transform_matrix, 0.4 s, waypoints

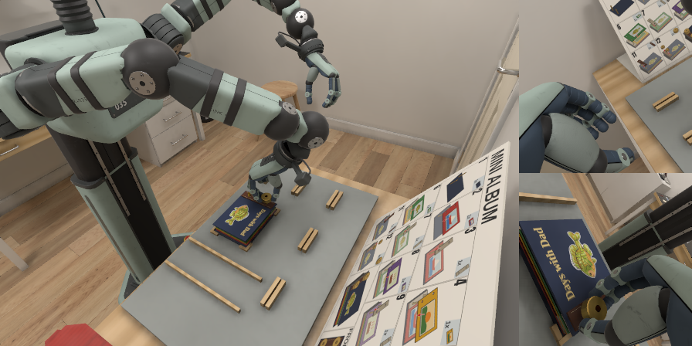R 483 -28 62, 1 0 -100, -98 -19 -1, 17, tips 12 21 104, 21 52 106, 5 51 105, -8 37 47. L 533 210 193, -6 -42 -91, -99 16 -1, 30, tips 13 -18 104, 18 -61 105, 3 -61 105, -11 -61 102. Base. Camera 709 -464 534, -37 68 -63, 91 42 -8
right matrix: 0.186 -0.982 0.009 0.483 -0.982 -0.186 0.000 -0.028 0.002 -0.009 -1.000 0.062; gripper: 0.017; thumb: 0.012 0.021 0.104; index: 0.021 0.052 0.106; middle: 0.005 0.051 0.105; ring: -0.008 0.037 0.047
left matrix: -0.150 -0.986 -0.065 0.533 -0.893 0.164 -0.419 0.210 0.424 -0.005 -0.906 0.193; gripper: 0.030; thumb: 0.013 -0.018 0.104; index: 0.018 -0.061 0.105; middle: 0.003 -0.061 0.105; ring: -0.011 -0.061 0.102
base: 0.000 0.000 0.000

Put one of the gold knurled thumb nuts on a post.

right matrix: 0.186 -0.983 0.007 0.483 -0.983 -0.186 0.000 -0.029 0.001 -0.007 -1.000 0.056; gripper: 0.002; thumb: 0.015 0.039 0.100; index: 0.019 0.043 0.103; middle: 0.006 0.046 0.103
left matrix: -0.150 -0.986 -0.066 0.534 -0.893 0.164 -0.418 0.210 0.423 -0.004 -0.906 0.193; index: 0.018 -0.060 0.105
